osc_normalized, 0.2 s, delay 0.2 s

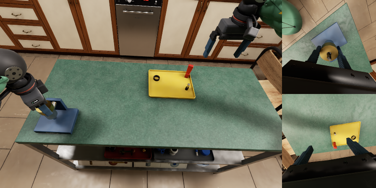R 722 -159 279, 0 0 -100, 0 100 0, 110. L 596 500 130, 1 -1 -100, 77 63 0, 52. Camera 301 181 619, 58 -7 -81, -5 -100 5

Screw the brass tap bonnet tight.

[0.000, 0.000, 0.000, 0.000, 0.000, 0.000, -1.00, -0.001, 0.000, 0.000, 0.002, -0.010, -0.059, 0.14]
